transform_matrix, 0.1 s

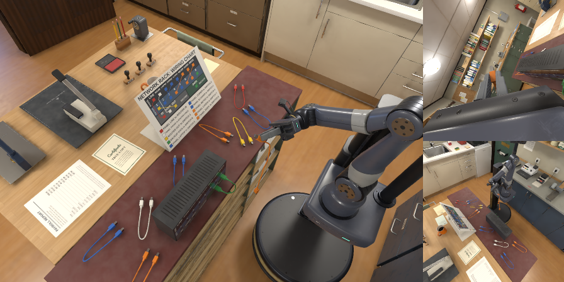R 191 -344 1210, 90 -43 6, -24 -61 -75, 13. Base. Camera 767 -166 2005, -48 -32 -82, -56 83 0
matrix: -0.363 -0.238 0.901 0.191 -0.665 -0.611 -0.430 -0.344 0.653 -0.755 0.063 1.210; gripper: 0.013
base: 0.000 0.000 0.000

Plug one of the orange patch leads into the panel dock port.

matrix: -0.382 -0.202 0.902 0.199 -0.680 -0.599 -0.422 -0.341 0.626 -0.775 0.092 1.205; gripper: 0.000
